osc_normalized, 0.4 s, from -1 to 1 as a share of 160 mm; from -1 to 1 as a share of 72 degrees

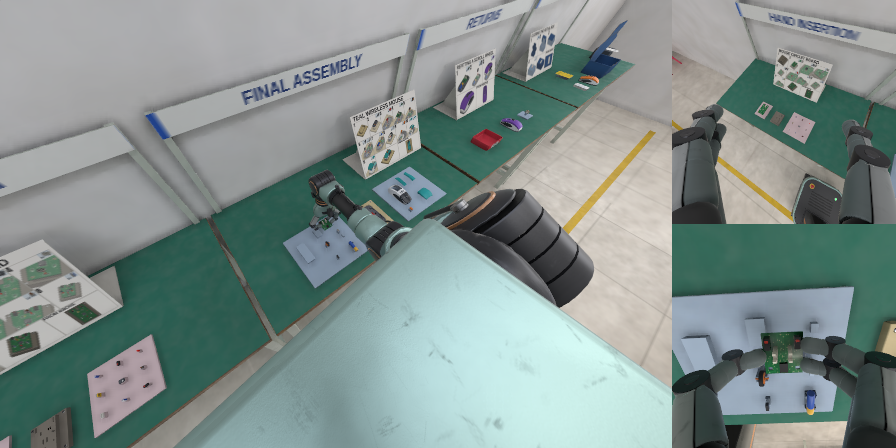R 517 -360 51, 0 0 -100, -9 -100 0, 33, tips 0 -26 130, 12 24 130, -12 24 130. L 306 378 700, 63 37 -68, 39 -91 -13, 126, tips 0 75 145, 12 -74 147, -12 -74 147. Base. Head -42 56. Camera 105 -46 814, 42 -38 -83, -67 -74 0

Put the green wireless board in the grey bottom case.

[-0.189, -0.563, 0.005, 0.000, 0.000, 0.000, 0.71, 0.000, 0.000, 0.000, 0.000, 0.000, 0.000, 0.000, 0.000, 0.000, 0.000, -0.005, 0.001, 0.000, 0.000, 0.000, -1.00, 0.000, 0.000, 0.000, 0.000, 0.000, 0.000, 0.000, 0.000, 0.000, 0.000, 0.000, 0.000, 0.000, 0.000]
